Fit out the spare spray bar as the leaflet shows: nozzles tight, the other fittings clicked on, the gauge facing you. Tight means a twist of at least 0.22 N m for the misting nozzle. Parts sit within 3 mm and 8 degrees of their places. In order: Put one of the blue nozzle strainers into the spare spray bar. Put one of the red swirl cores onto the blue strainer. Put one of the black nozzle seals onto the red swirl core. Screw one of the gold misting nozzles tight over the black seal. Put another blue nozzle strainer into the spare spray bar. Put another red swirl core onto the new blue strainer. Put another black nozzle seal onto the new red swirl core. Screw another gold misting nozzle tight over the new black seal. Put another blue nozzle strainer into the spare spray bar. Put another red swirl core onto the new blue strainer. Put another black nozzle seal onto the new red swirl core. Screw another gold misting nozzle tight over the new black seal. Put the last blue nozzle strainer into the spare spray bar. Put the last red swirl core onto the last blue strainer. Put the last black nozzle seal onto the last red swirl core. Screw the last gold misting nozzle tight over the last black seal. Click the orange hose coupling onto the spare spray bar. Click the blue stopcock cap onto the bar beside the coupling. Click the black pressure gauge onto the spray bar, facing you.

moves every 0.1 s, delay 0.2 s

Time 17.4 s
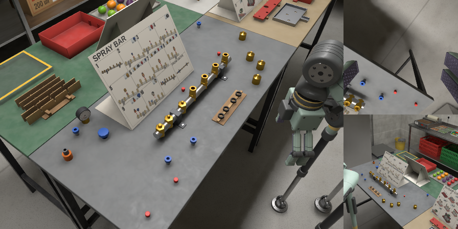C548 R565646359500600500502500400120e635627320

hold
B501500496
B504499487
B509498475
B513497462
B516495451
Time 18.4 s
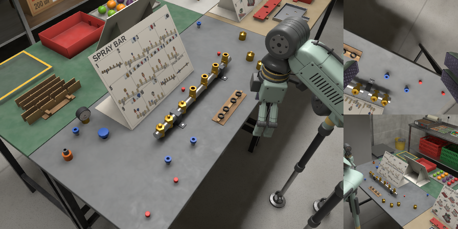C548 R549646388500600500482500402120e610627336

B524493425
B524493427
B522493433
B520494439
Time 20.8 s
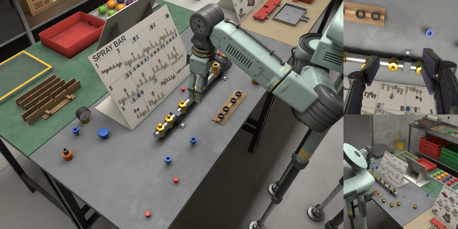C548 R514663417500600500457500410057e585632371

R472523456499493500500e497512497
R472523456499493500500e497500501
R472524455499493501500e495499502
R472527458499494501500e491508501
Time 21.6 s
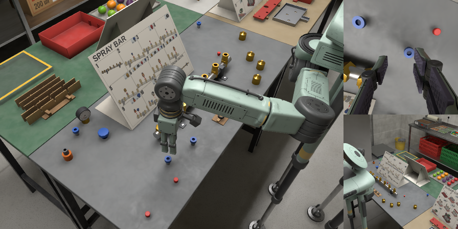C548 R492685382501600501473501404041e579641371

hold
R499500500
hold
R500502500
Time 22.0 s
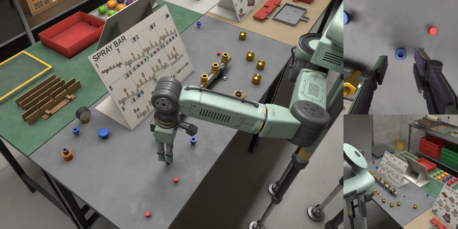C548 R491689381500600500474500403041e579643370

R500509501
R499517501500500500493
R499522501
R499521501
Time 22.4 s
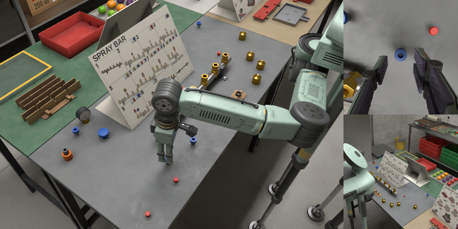C548 R490692381500600500474500403041e579645370

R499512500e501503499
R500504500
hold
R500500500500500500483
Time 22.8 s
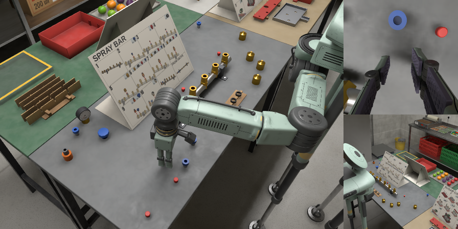C548 R490698381500600500474500403035e579647369

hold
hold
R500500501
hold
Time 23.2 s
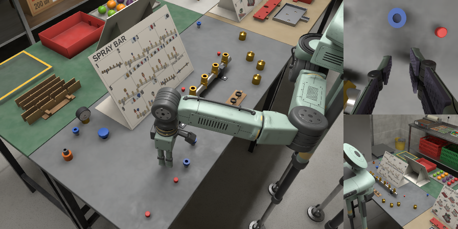C548 R490698381500600500474500403021e579647369

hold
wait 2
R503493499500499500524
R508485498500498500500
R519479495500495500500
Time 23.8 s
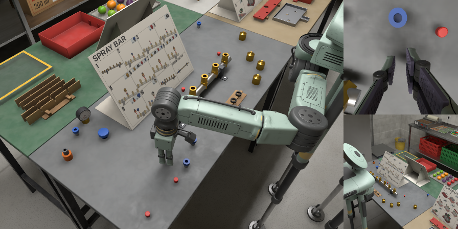C548 R490698382500600500474500403018e579647369

R528479493500493500500
R530487492500493500500e530491492
R527498494501494500500e527495493
R518509496501495500500
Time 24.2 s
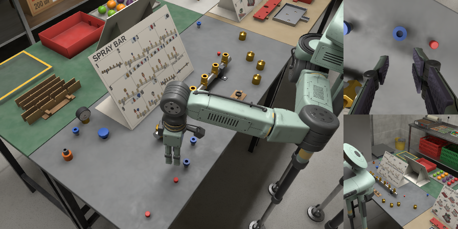C548 R499690379500600499482499402041e589643366

R509514498500496500500
R503510499500498499500
hold
R500500500
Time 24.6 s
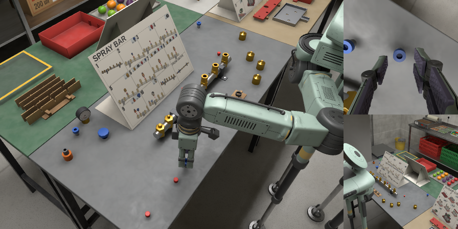C548 R506693378499600500489500401041e595644364

hold
R500501500500500500493
R499504501
R498508502
R498510502
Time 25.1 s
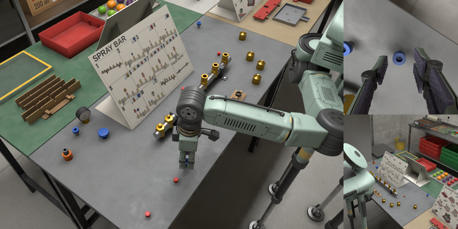C548 R506694378500600500489500401039e594645364

R499510502
R500506501
hold
hold
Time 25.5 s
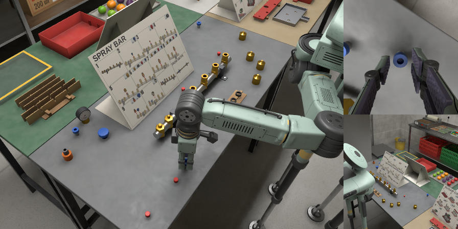C548 R505698379500600500489500401034e594647364

R500500500500500500483
R500501500
hold
hold
hold
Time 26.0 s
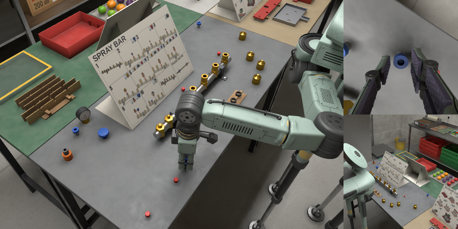C548 R505698379500600500489500401027e594647364

hold
hold
R501500500500500500495
hold
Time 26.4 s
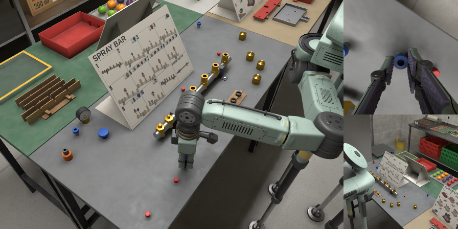C548 R505698379500600500489500401022e594647364

R500500500
hold
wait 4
R500490502
R500480507e499487503
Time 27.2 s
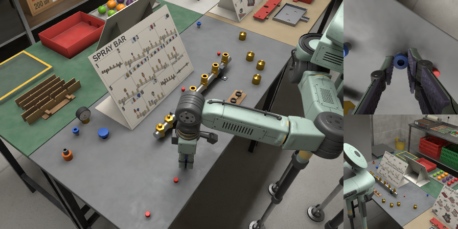C548 R505698379500600500489500401022e594647364

R501474520500498500500
R503474532500497500500
R504477542500496500500
R505479547500495500500e492483507
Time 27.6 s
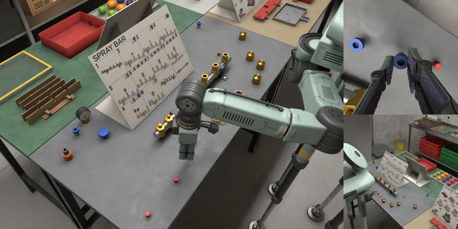C548 R506688386500600500491500400022e593641366

R505481549501494499500e490481509
R504481550501494499500e486481511
R503482551501494500500e484483512
R504481551501494500500e483485512
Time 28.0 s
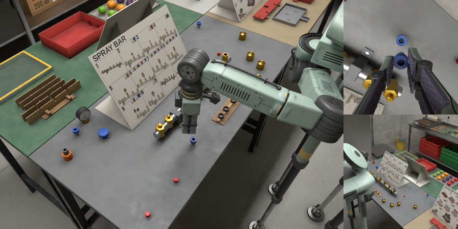C548 R508680407500600500499500400022e589634369

R506482551501494500500e478496510
R507482550500494500500e477497511
R507483549500494500500e474498513
R507484548501495499500e473499514
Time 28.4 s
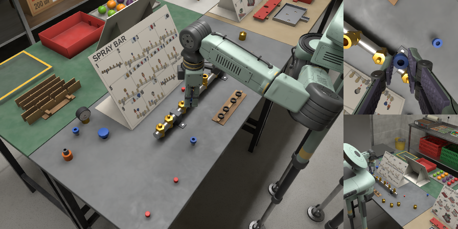C548 R510672429499600499509499400022e580630374

R506489543501496499500
R504495535500497500500
R504504521
R503511509
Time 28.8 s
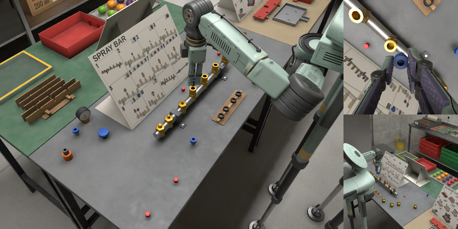C548 R513667447500600499515499401022e570627381

R501509502
hold
hold
hold
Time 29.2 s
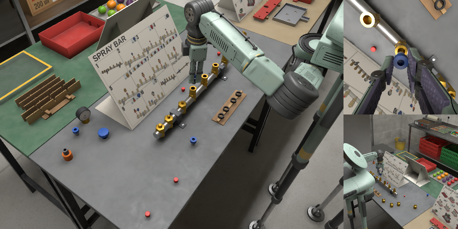C548 R514670449500600500515500401022e569628381

hold
hold
hold
R499500499
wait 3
R501501500
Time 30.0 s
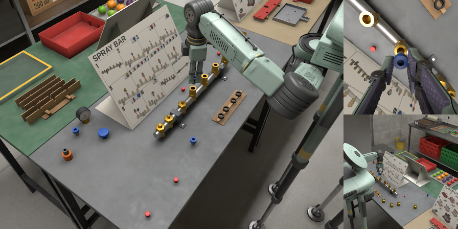C548 R513670449500600500515500401022e569628381

R500504500
R500505500
R500506500
R500506500
R499505500
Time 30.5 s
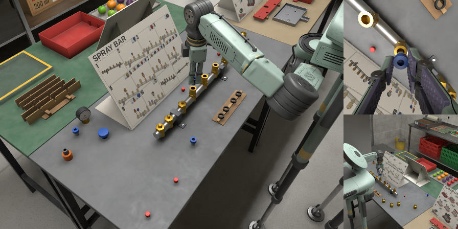C548 R514672449500600500515500401022e569629380

R499505500
R500505500
R501506500
R500506500
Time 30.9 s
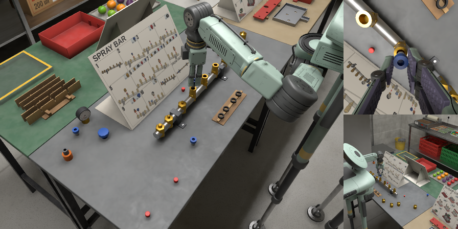C548 R513674449500600500515500401022e569631380

R500506500
R500505500
R500505500
R500505500
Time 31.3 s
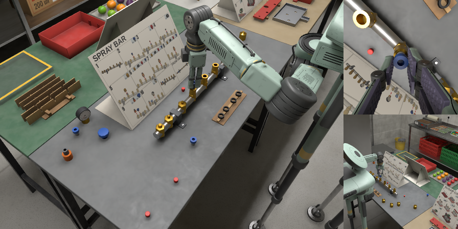C548 R513677449500600500515500401022e569632379

R500506500
R500506500
R500505500
R500505500
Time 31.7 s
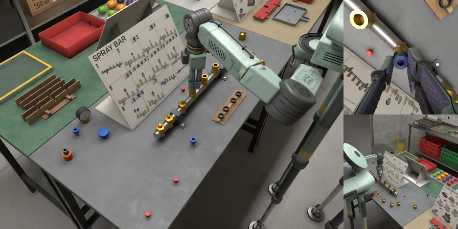C548 R513679449500600500515500401022e569633379

R500506500
R500506500
R500505500
hold
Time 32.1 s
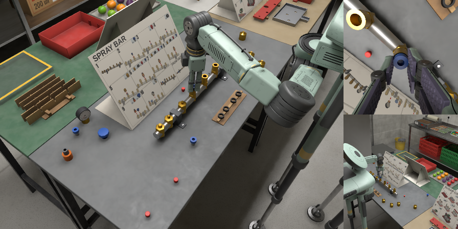C548 R513681449500600500515500401022e568634379

hold
R499501500
hold
hold
hold
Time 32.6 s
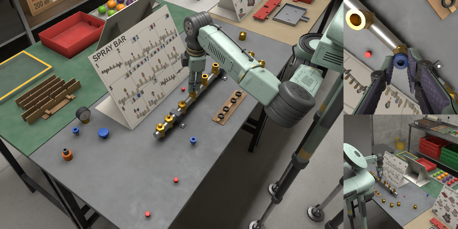C548 R513681449500600500515500401022e568634379

R500500500
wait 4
R500500500500500500515
hold
hold
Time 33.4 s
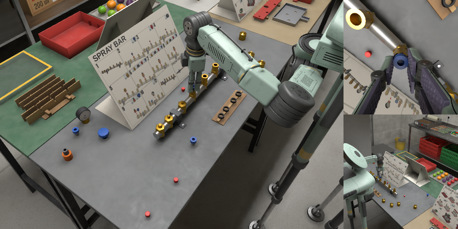C548 R513681449500600500515500401022e568634379

hold
hold
hold
R500496499500500500496
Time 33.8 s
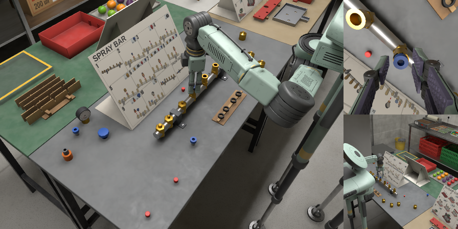C548 R513681449500600500515500401037e568634379

R500488497
R499483489500499500500
R497485479500498499500
R493492466500497499500
R491500455500496500500e520507486
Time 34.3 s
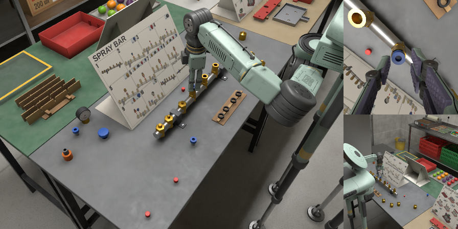C548 R513676446500600500516500401033e571633378

R490507450500495500500e522509485
R490510450500495500500e520510487
R489512450500495500500e518511488
R490513451499495500500e515511490
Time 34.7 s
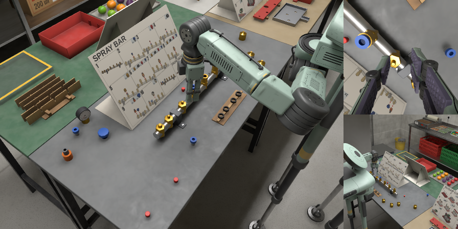C548 R509676427500600500522500403033e579637372

R491513451499494500500e515510491
R491513449499494501500e514510492
R491512450499494501500e510509494
R491512448499494500500e508509495
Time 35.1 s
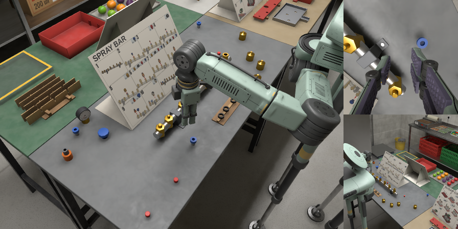C548 R505682405501600501530500405033e585642368

R491513448500494500500e505509496
R491512450500495500500e504509497
R490514452499495501500e500509498
R489518455499496501500e498510499
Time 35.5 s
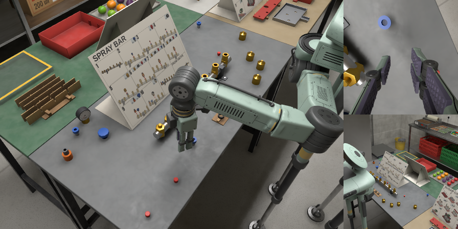C548 R501687383501600501538501408033e587646366

R490520462499497500500e496510500
R493520474499498500500e496509500
R495515487
R498507495499499501500
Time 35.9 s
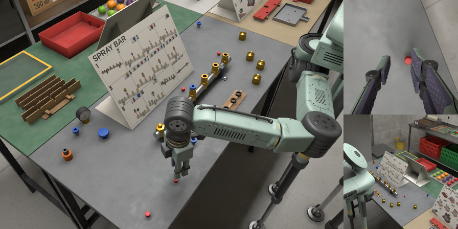C548 R497695366501600501543501410033e586650366

R499501500
hold
hold
hold
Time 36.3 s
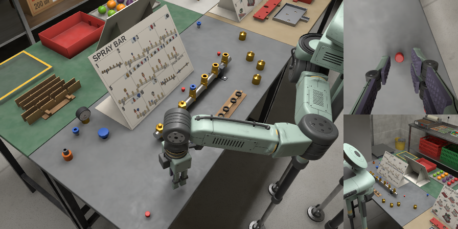C548 R496698363500600500544500410033e586651366

hold
hold
R499500501
hold
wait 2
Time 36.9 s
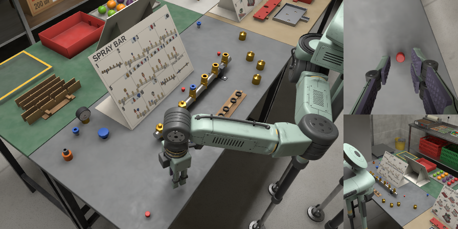C548 R496698364500600500544500410033e585651366

R502506501500500500493
R503512501500500500477
R502510501
R501504500
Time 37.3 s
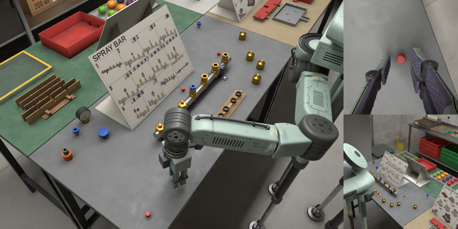C548 R497700364500600500544500410029e586652365

hold
hold
hold
R500500501500500500496
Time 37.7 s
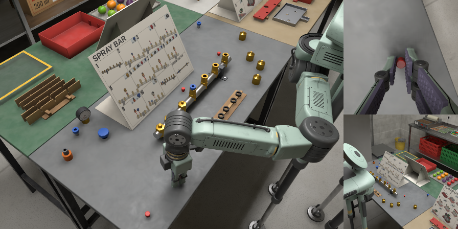C548 R497701364500600500544500410013e587653365

hold
R500500500
hold
hold
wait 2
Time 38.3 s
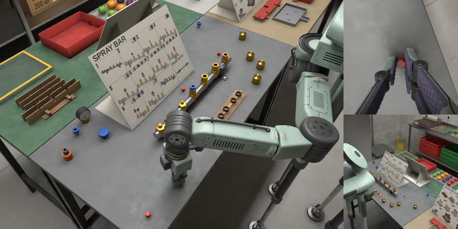C548 R497701364500600500544500410013e587653365

R500491502
R500481506
R504475518500498500500e501484502
R509476532500497499500e506485501
R510478543500496499500e504485502
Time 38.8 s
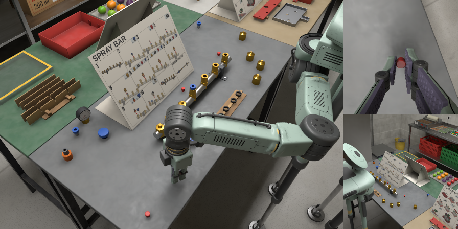C548 R498695368500600500545500411013e587649366

R508482550501495499500e500487503
R508483555501495499500
R508483557501494500500
R509484556500494500500e492487506
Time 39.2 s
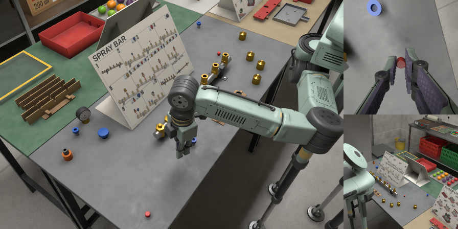C548 R502686388500600500551500414013e587644367

R510484554501494500500e491484508
R511482554501494499500e490483509
R511480554501493499500e487483511
R510482554501493500500e484482513
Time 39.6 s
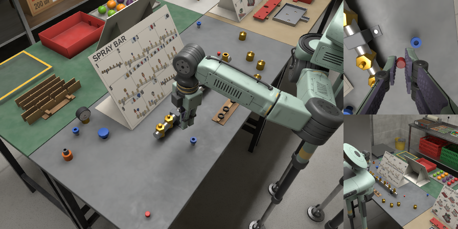C548 R506679411500600499559500419013e584637370

R508485553501494500500e483483514
R509485553501495500500e482482516
R510485549501495499500e479491515
R509489544501496500500e476501513
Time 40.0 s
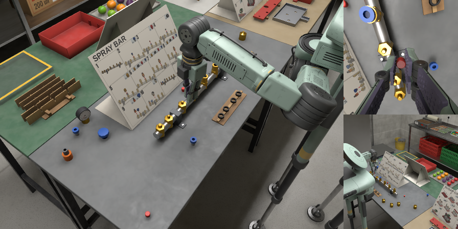C548 R510672434500600499566500425013e577629376

R506496537501497500500e478503512
R503504523
R501510510
R500509502
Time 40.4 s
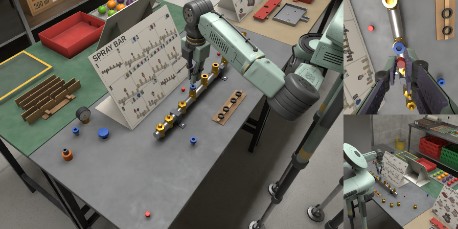C548 R513670449500600500569500428013e569629381

hold
hold
hold
R500501500
R501503500
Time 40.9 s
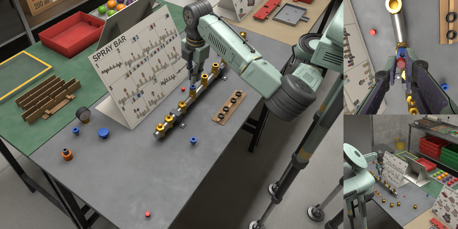C548 R513672450500600500569500428013e568630381

R502505499
R502506499
R501506500
R501506500
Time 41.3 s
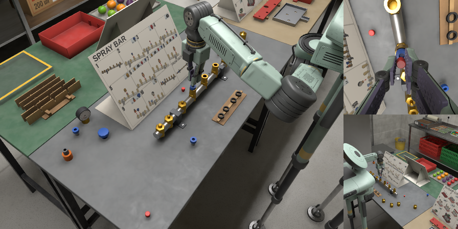C548 R514674449500600500569500428013e569631380

R501505500
R500505500
R500506500
R500506500
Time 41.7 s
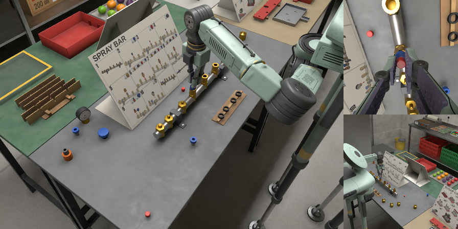C548 R514676449500600500569500428013e569632379

R500505499
R500506499
R500505500
hold
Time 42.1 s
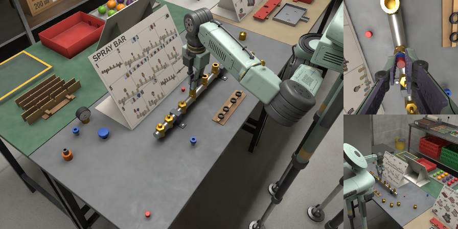C548 R514679449500600500569500428013e569634379

hold
R500500500
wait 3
R500500500500500500515
hold
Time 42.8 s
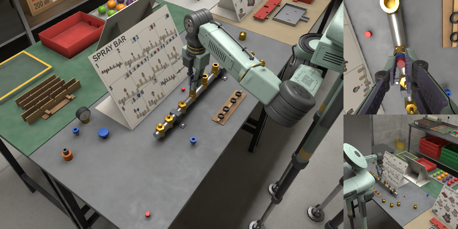C548 R514679449500600500569500428013e568634379

hold
hold
R500498500500500500514
R501490500
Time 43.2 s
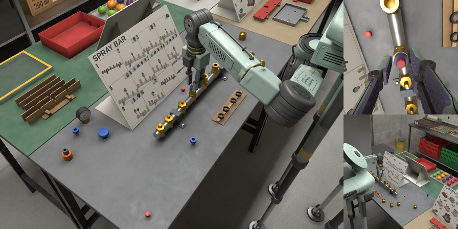C548 R514679449500600500569500428028e568634379

R503483499499499500500
R509481494499498500500
R516485488500497500500
R525494480500497500500e528499485
